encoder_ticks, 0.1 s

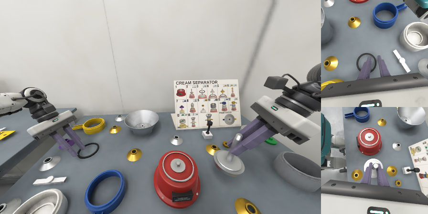R joints 112 76 -88 116 -60 85 -31, 389 -249 937, 12 44 -89, 97 -26 0, 17. L joints 111 52 -123 66 -45 87 -103, 502 333 827, -16 -43 -89, -94 35 0, 26. Torso joints 209. Base. Camera 162 -5 1207, 88 -4 -46, -5 -100 0
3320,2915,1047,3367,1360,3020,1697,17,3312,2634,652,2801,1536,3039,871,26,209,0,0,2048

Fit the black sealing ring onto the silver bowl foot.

3352,2832,1056,3352,1394,3015,1730,8,3313,2635,652,2801,1536,3040,870,26,209,0,0,2048
